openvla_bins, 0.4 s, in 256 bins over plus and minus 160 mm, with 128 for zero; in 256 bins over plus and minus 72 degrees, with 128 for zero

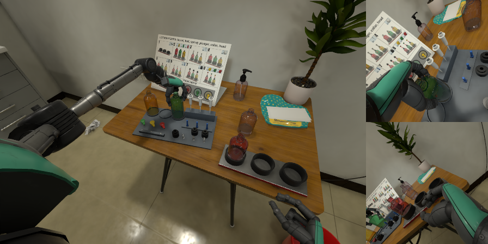R 262 221 446, -50 -48 72, 86 -40 33, 15, tips 15 32 124, 23 61 125, 6 62 125, -10 40 66, -22 39 60. L -27 -98 736, 6 70 71, -82 44 -37, 54, tips 15 -8 125, 24 -78 125, 6 -76 125, -10 -41 60, -21 -40 54. Base. Head 27 39. Camera 1303, -5 -70 -71

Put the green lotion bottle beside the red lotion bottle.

128 128 128 128 128 128 40 128 128 128 128 128 128 128 128 128 128 128 128 128 128 128 127 97 94 128 128 128 103 128 128 128 128 128 128 128 128 128 128 127 125 127 127 126 128 128 128 128 128
